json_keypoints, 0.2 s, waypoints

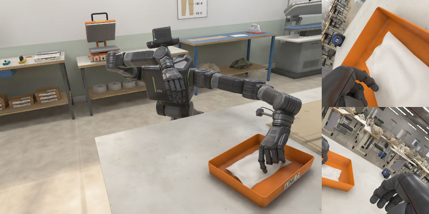R 530 258 1052, 25 27 -93, 76 54 36, 36, tips 15 21 124, 21 72 126, 4 73 125, -13 74 121, -28 75 109. L 617 627 872, 19 24 -95, -85 52 -4, 61, tips 15 13 123, 21 -84 125, 6 -43 74, -10 -40 66, -22 -39 60. Camera 1380 584 1407, -83 -41 -39, -42 91 -6
{"right": {"points": [500.4, 226.1, 1163.6, 509.0, 243.0, 1041.8, 552.0, 273.1, 1062.0], "thumb": [14.9, 21.3, 124.1], "index": [21.3, 72.4, 125.6], "middle": [4.1, 72.8, 125.1], "ring": [-12.8, 73.5, 121.2], "little": [-28.1, 75.0, 109.3]}, "left": {"points": [594.4, 597.9, 986.4, 582.7, 647.8, 870.6, 651.8, 605.3, 873.7], "thumb": [14.6, 12.5, 122.8], "index": [20.9, -84.0, 125.4], "middle": [6.2, -43.3, 74.2], "ring": [-10.2, -39.8, 66.4], "little": [-22.3, -38.6, 59.6]}}

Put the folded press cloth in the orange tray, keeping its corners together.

{"right": {"points": [500.0, 226.3, 1164.0, 508.5, 243.1, 1042.1, 551.7, 273.4, 1062.5], "thumb": [14.9, 20.3, 123.7], "index": [21.1, 73.2, 124.8], "middle": [4.1, 72.9, 125.1], "little": [-28.0, 75.1, 109.3]}, "left": {"points": [594.9, 597.4, 982.0, 582.9, 648.0, 866.5, 651.9, 605.7, 869.2], "thumb": [14.7, 12.7, 123.1], "index": [20.9, -84.2, 125.4], "middle": [6.2, -43.3, 74.1], "ring": [-10.3, -39.8, 66.4], "little": [-21.8, -38.8, 59.9]}}
